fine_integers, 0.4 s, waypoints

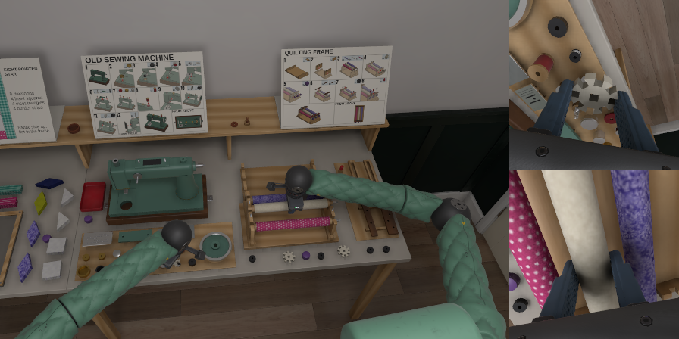R 751 35 123, 15 0 -99, 99 0 15, 33. L 576 460 126, 13 16 -98, -79 62 0, 44. Base. Camera -58 310 1391, 61 -10 -78, -11 -99 4
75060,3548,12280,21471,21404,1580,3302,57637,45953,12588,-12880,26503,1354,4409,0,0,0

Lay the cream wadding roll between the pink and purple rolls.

75042,3476,11227,21473,21399,1601,0,57654,45971,12556,-12881,26506,1359,3430,0,-9,-8
